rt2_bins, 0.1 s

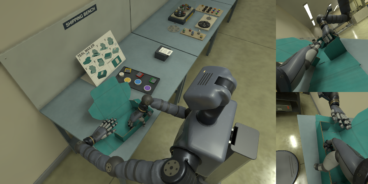R 399 -82 25, -27 10 -96, 71 69 -13, 62, tips 18 8 124, 21 85 125, 4 85 125, -13 88 120, -28 89 109. L 542 51 19, -21 -55 -81, 15 80 -58, 28, tips 55 -104 75, 26 -140 101, 4 -153 102, -18 -145 97, -40 -123 85. Base. Camera 107 454 1152, 30 -56 -77, -88 -47 -1

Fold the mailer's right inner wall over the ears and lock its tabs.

0 128 128 128 128 128 128 92 128 128 128 128 128 128 128 128 129 128 128 128 128 128 128 124 128 127 128 129 125 181 128 128 128 128 128 128 128 128 128 128 128 128 128 128 128 128 128 128
